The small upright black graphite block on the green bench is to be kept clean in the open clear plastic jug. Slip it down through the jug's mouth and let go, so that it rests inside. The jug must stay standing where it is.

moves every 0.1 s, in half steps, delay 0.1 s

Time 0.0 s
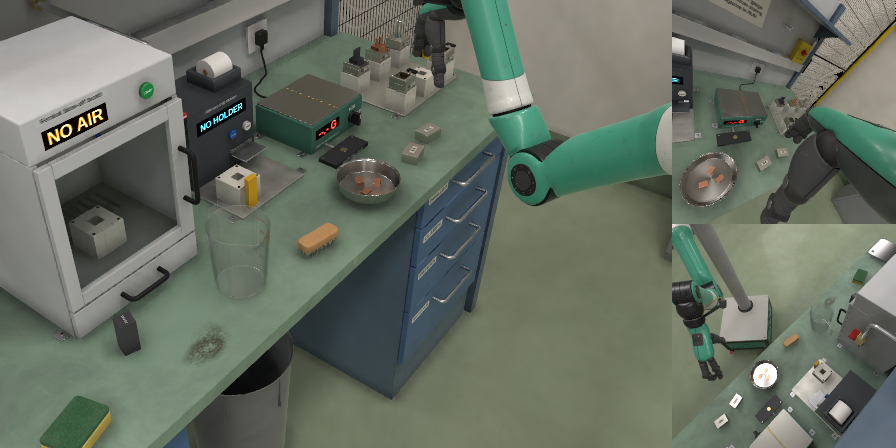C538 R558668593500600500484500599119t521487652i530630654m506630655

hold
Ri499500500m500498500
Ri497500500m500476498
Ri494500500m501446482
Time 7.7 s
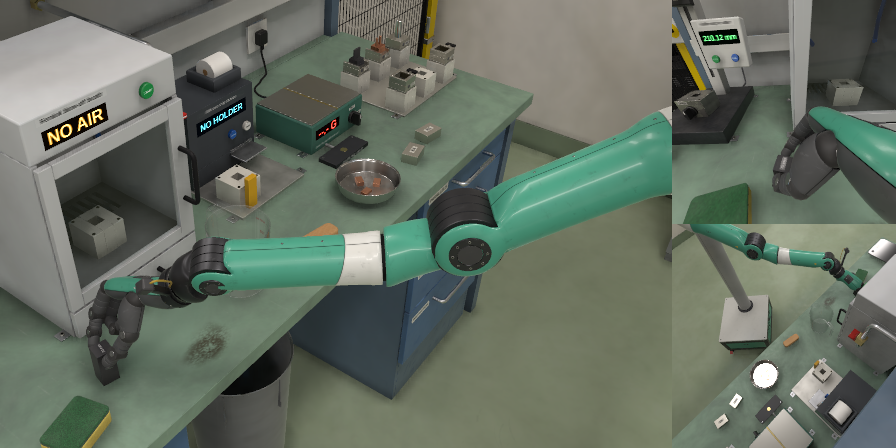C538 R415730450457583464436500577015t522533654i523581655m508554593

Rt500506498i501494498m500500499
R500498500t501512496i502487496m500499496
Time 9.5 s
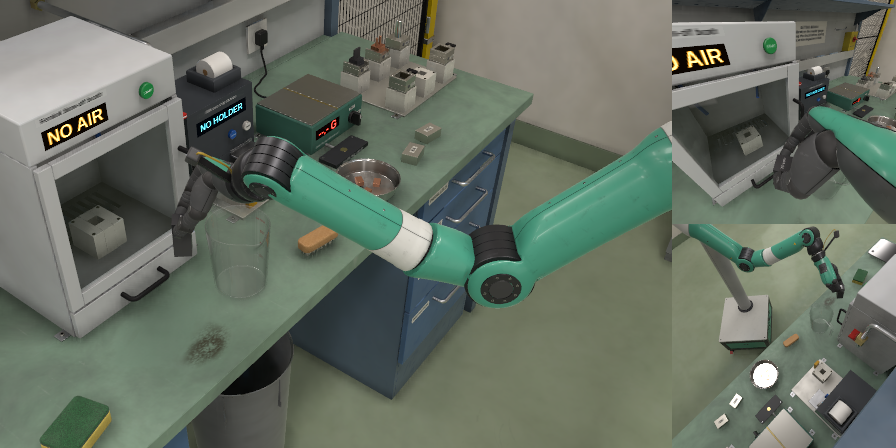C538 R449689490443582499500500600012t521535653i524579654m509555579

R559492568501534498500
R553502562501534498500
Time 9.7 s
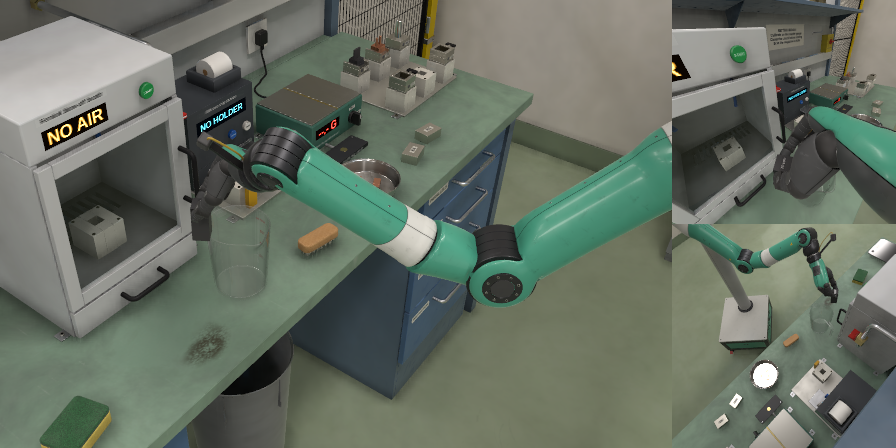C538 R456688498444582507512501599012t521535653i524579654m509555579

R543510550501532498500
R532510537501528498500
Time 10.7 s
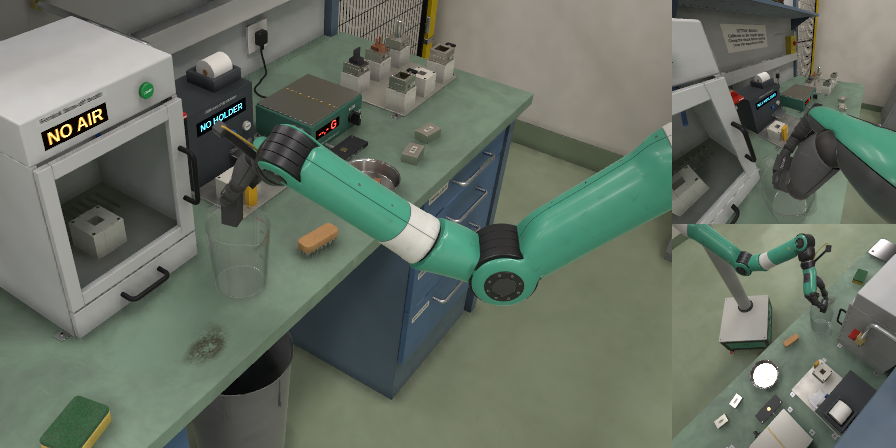C538 R464691508447583517531500595012t523535653i524579654m509556579

R503528506
R504548509
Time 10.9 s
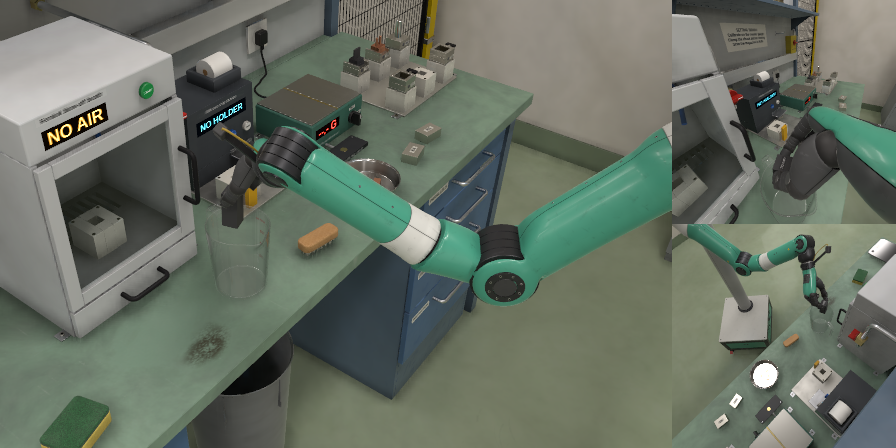C538 R465694508447583517531500595012t523535653i524579654m509556579

R502562510
R498566508
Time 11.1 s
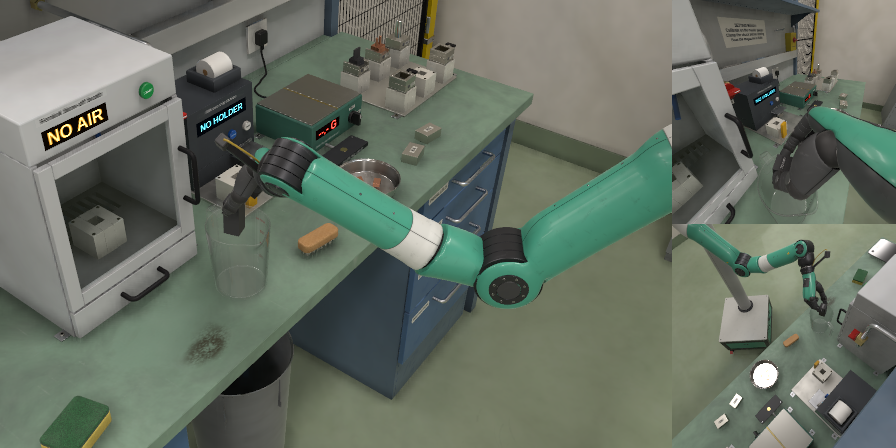C538 R465701510447583517531500595012t523535653i524579654m509556579

R493562505
R488554505
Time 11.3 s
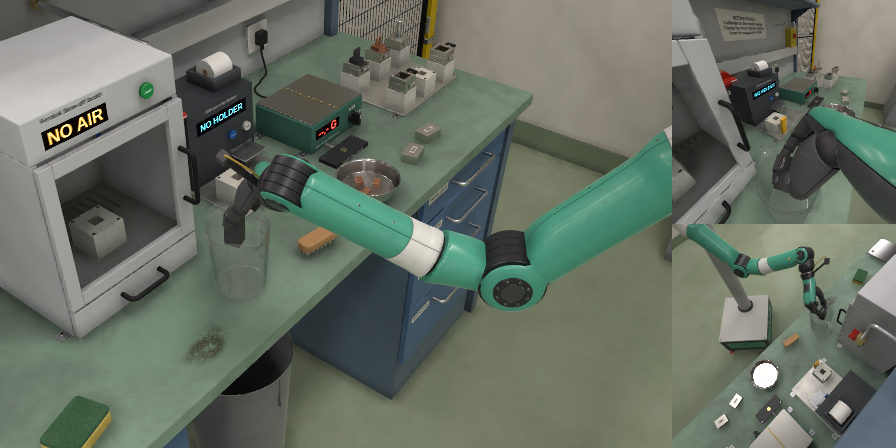C538 R464708510447583517531500595012t523535653i524579654m509556579

R486544506
R486532504
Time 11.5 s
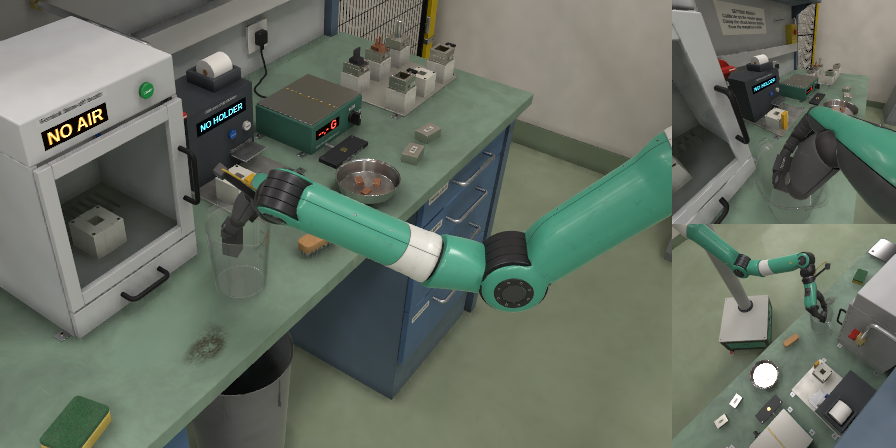C538 R462714511447583517531500595012t523535653i524579654m509556579

R489522503
R492512502
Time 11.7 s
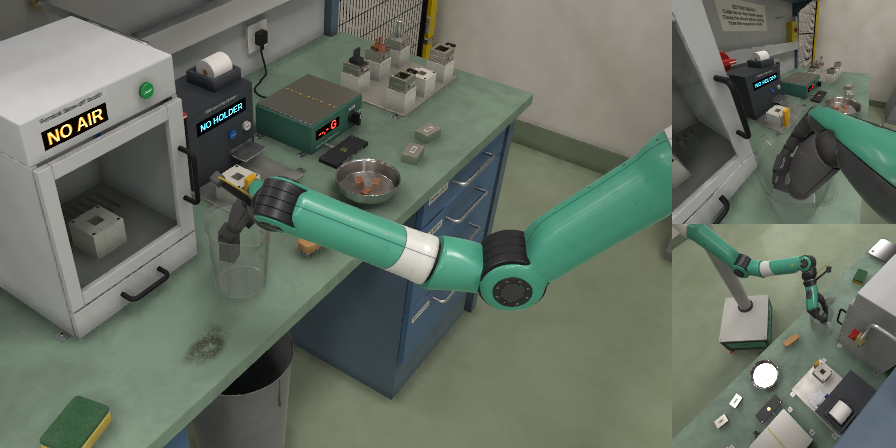C538 R461716511447583517531500595012t523535653i524579654m509556579

R495506502
hold
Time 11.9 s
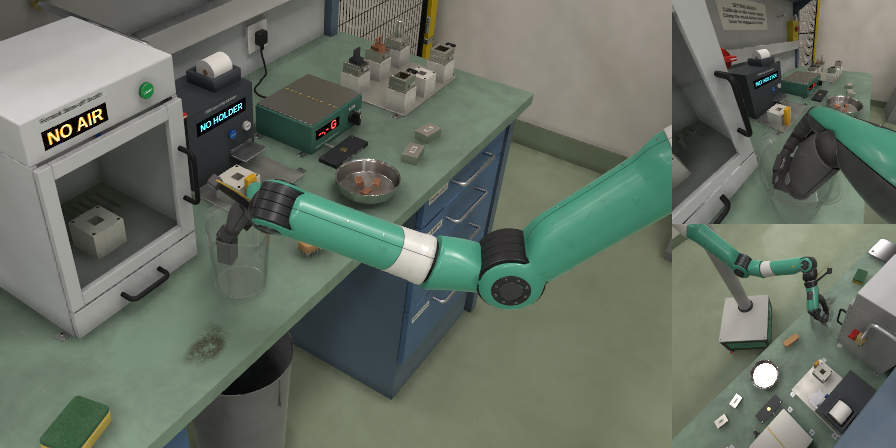C538 R460717511447583517531500595012t523535653i524579654m509556579

hold
hold
R500500500t501508498i501492498
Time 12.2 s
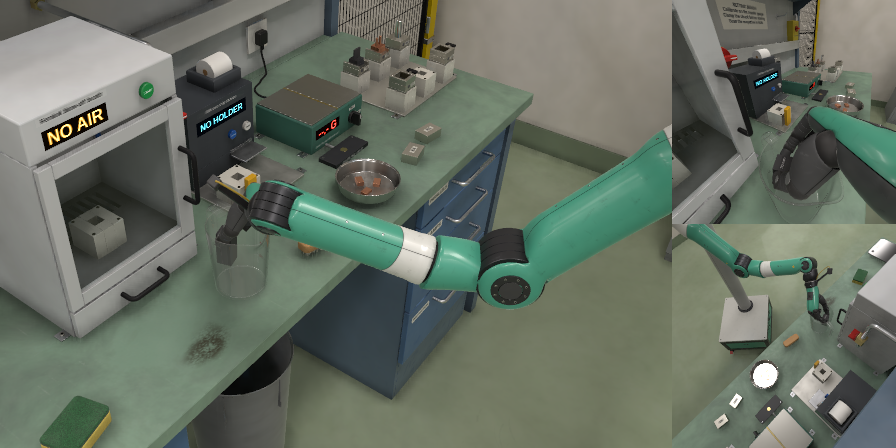C538 R460717511447583517531500595012t523535653i524579654m509556579

Rt499500500i500499500
Rt500499500i500501500
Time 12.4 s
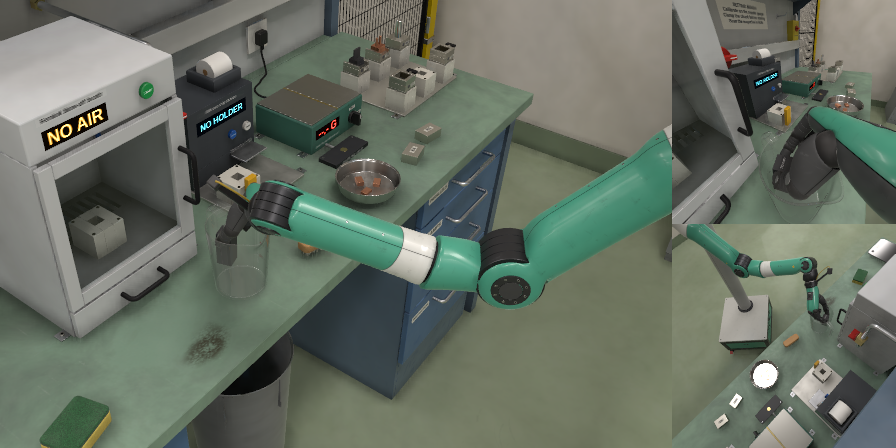C538 R460717511447583517531500595014t523534653i524580655m509556579

Rt500499500i500502500
Rt501499500
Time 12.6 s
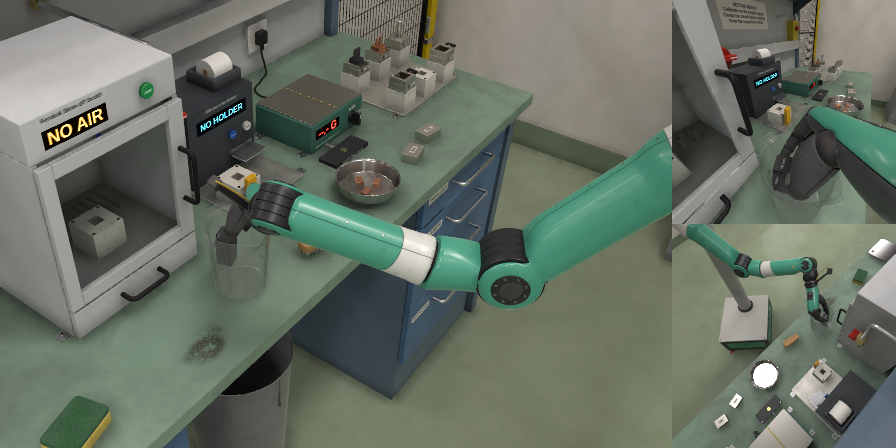C538 R460717511447583517531500595016t522533653i524581655m509556579

Ri500501500
R504494500t499499500i499502500m500499506
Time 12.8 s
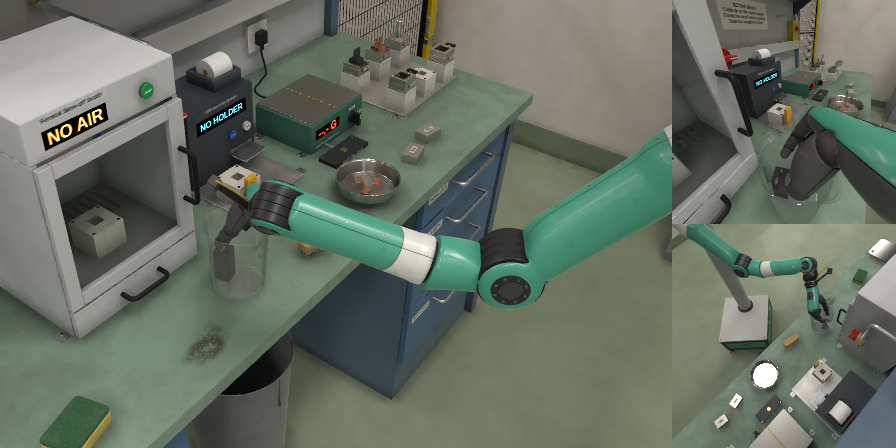C538 R460717511447583517531500595016t523532653i524582655m509556579

R508484498i499502500m500500507
R514470496i499502500m500500507
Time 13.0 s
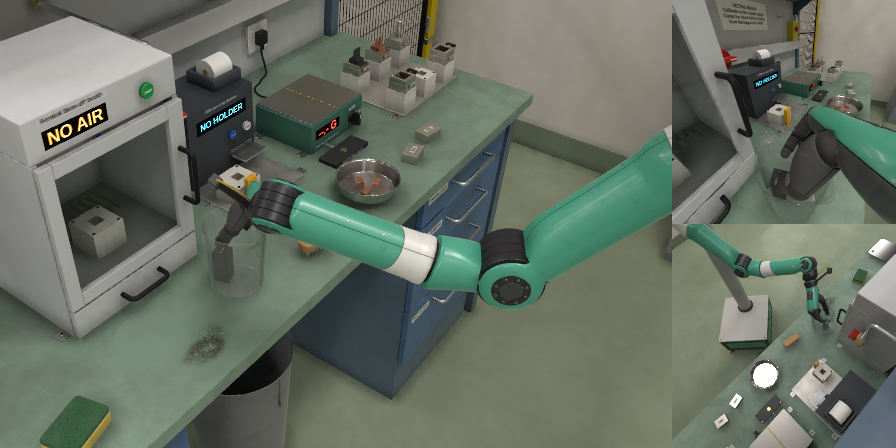C538 R461716511447583517531500595017t522532653i523583655m509555584

R520456492m500501505
R525442491t499494500i499506500m500500503
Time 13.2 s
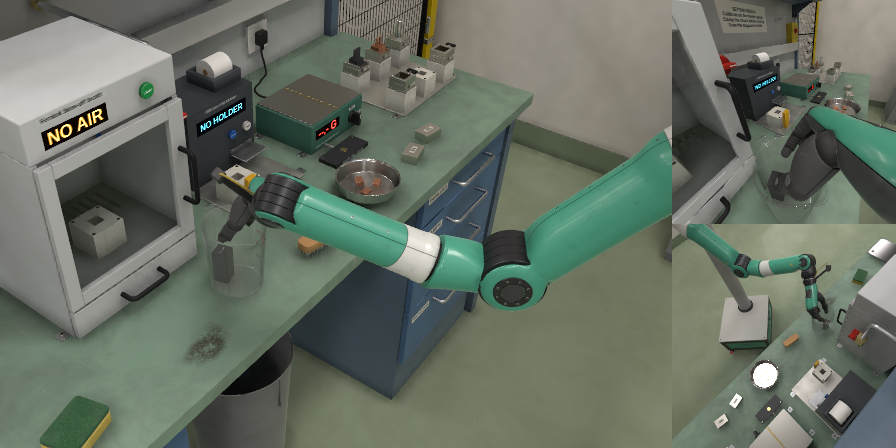C538 R463711511447583517531500595018t522532653i523584655m509555587

R530430491t499488501i498511500m500500503
R532426490500502500500t500484501i499515500m500500503
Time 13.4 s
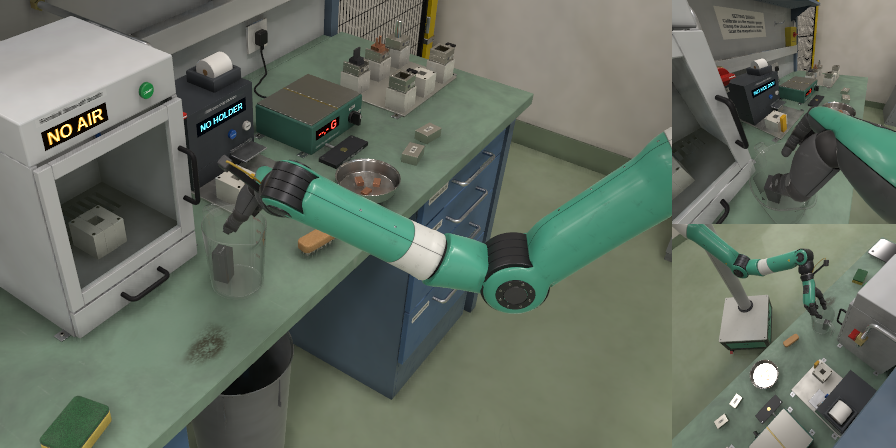C538 R467703509446583517531500595026t521527653i522590655m509555589

R536426487502502501500t500483500i499517500
R536436487502500501500t500482500i500517500m500499503
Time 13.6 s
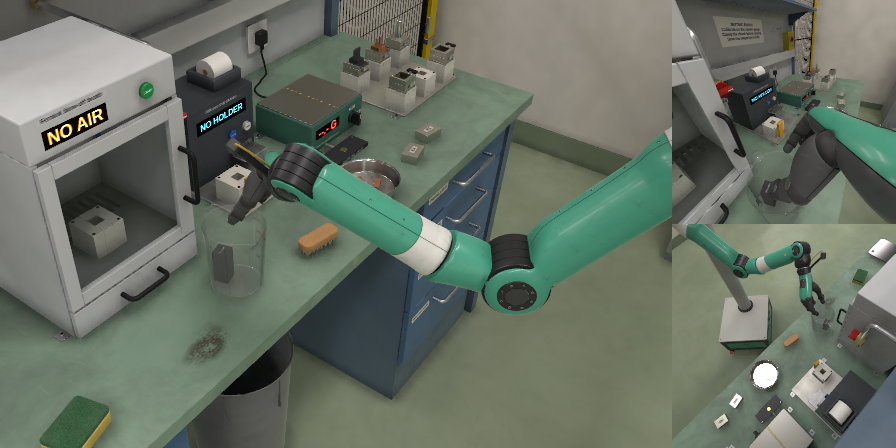C538 R471695508446582518532500595042t521516654i521601655m509555591

R533450488t500482500i500517500
R524466493t500484500i500517500
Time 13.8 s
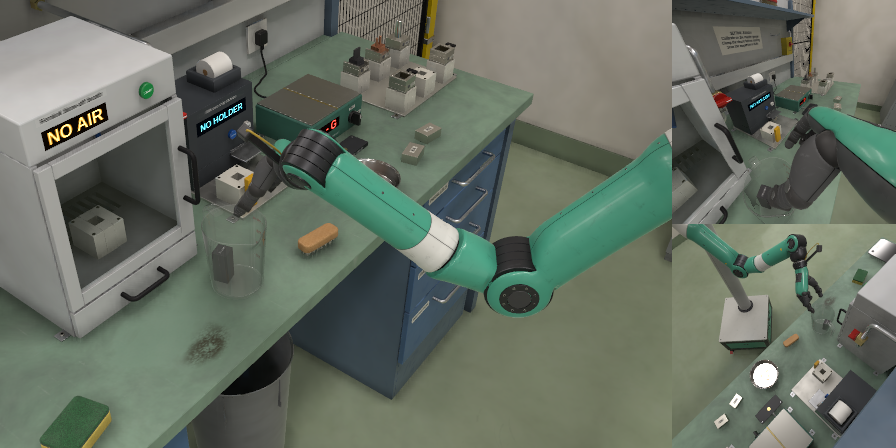C538 R475689507446582518531500595059t521504654i521612655m509554593

R516480495500500500500t500483498i500512499
R508492498t500487498i500511498
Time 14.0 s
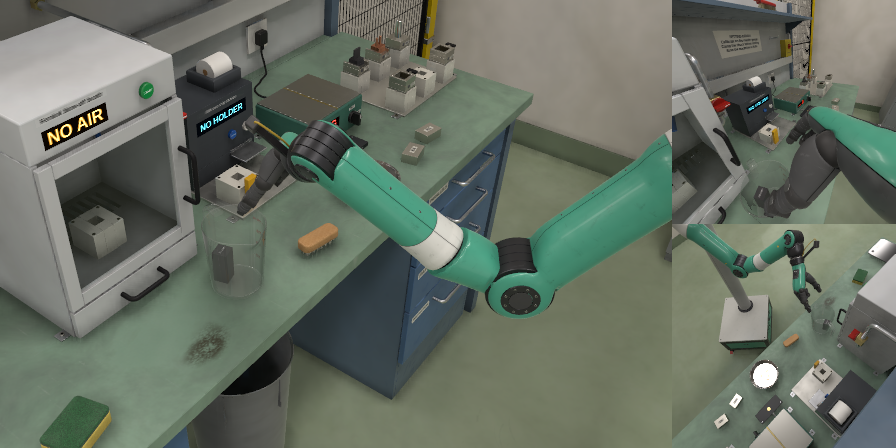C538 R477687506445582518531500595074t521494653i521623655m509554593

R503496499
hold
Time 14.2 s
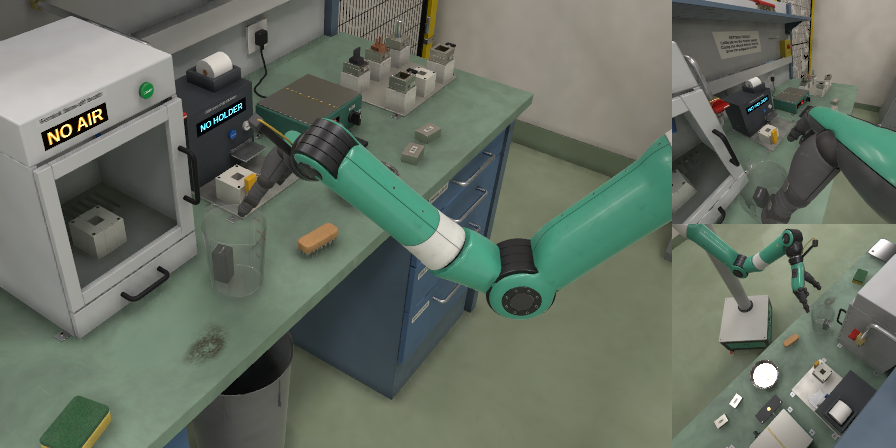C538 R477686506445582518531500595085t521486652i521628653m509554593

hold
hold
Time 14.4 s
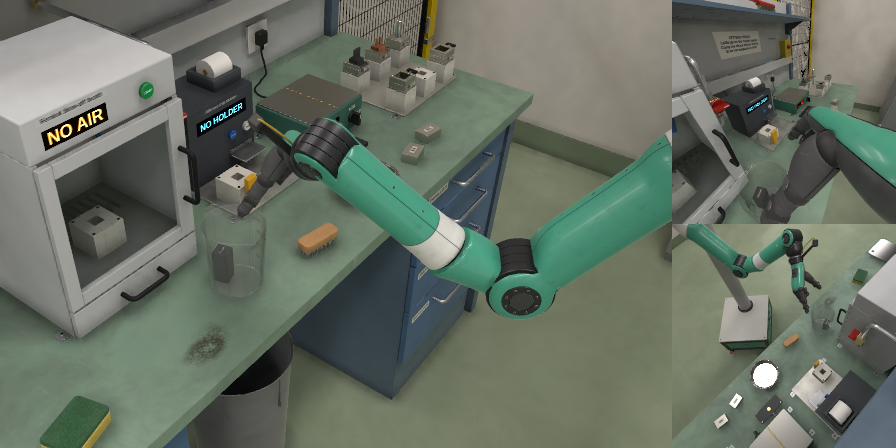C538 R477686506446582518531500595086t521486652i521629653m509554593

hold
hold
